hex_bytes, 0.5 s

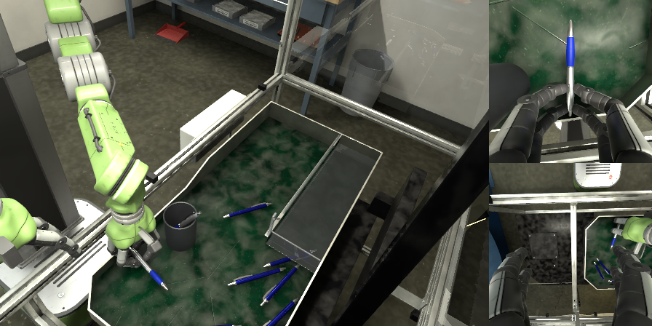R -251 484 226, 0 100 0, 54 0 84, 126, tips 18 -74 147, 18 74 147, -18 74 147, -18 -74 147. L -160 725 415, 0 100 0, -70 0 -71, 7, tips 18 11 146, 18 -12 147, -18 -10 147, -18 10 146. Camera 1593, 8 71 70, 99 -11 0

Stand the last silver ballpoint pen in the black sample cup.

8008008008008008000008008008008008008008008008008008008007EB7FA622800800800FFF800800800800800800800800800800800800
